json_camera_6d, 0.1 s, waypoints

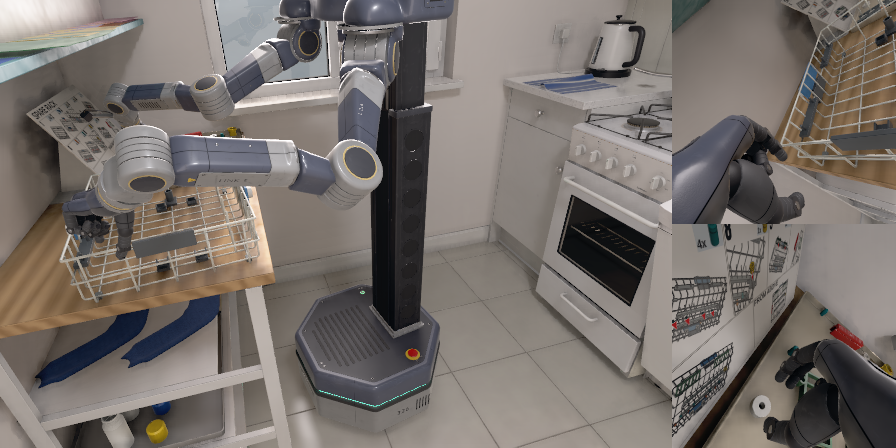R -646 -219 1348, 6 87 50, -33 -45 83, 40, tips 15 19 125, 24 74 125, 6 75 125, -10 40 66, -21 39 60. L -374 33 683, -23 82 52, 82 45 -35, 25, tips 15 -20 124, 15 -75 125, 6 -43 74, -10 -40 66, -21 -39 60. Base. Camera 1328, -6 -86 -50
{"right": {"position": [-0.646, -0.219, 1.348], "rotation": [-0.944, 0.210, -0.255, -0.325, -0.454, 0.830], "gripper": 0.040, "thumb": [0.015, 0.019, 0.125], "index": [0.024, 0.074, 0.125], "middle": [0.006, 0.075, 0.125], "ring": [-0.010, 0.040, 0.066], "little": [-0.021, 0.039, 0.060]}, "left": {"position": [-0.374, 0.033, 0.683], "rotation": [0.525, -0.348, 0.777, 0.821, 0.449, -0.354], "gripper": 0.025, "thumb": [0.015, -0.020, 0.124], "index": [0.015, -0.075, 0.125], "middle": [0.006, -0.043, 0.074], "ring": [-0.010, -0.040, 0.066], "little": [-0.021, -0.039, 0.060]}, "base": [0.000, 0.000, 0.000]}

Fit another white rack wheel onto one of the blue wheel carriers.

{"right": {"position": [-0.645, -0.213, 1.351], "rotation": [-0.941, 0.214, -0.261, -0.332, -0.452, 0.828], "gripper": 0.041, "thumb": [0.015, 0.019, 0.125], "index": [0.024, 0.074, 0.125], "middle": [0.006, 0.075, 0.125], "ring": [-0.010, 0.040, 0.066], "little": [-0.022, 0.039, 0.059]}, "left": {"position": [-0.374, 0.034, 0.683], "rotation": [0.527, -0.354, 0.773, 0.820, 0.449, -0.354], "gripper": 0.026, "thumb": [0.015, -0.020, 0.124], "index": [0.015, -0.075, 0.125], "middle": [0.007, -0.043, 0.074], "ring": [-0.010, -0.040, 0.066], "little": [-0.021, -0.039, 0.059]}, "base": [0.000, 0.000, 0.000]}
